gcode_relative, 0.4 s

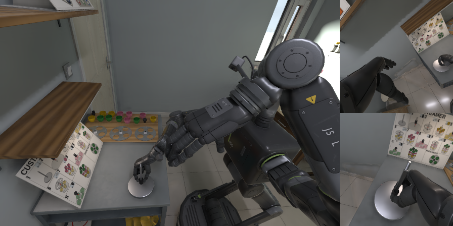R 546 1 55, 7 40 -91, 98 -19 0, 7, tips 15 31 124, 15 62 125, 6 45 63, -10 42 56, -22 42 51. L 421 245 528, 0 0 -100, -100 0 0, 96, tips 15 12 123, 21 -106 124, 4 -106 125, -13 -107 122, -28 -104 102. Base. Camera 540 466 783, -18 -81 -56, -98 16 9

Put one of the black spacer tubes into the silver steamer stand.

T1 G91 G1 X0.2 Y0.2 Z-11.4 A0.0 B0.0 C0.0 S0.0
T1 M100 (thumb) -0.8 -8.4 1.5
T1 M100 (index) -1.9 9.1 2.5
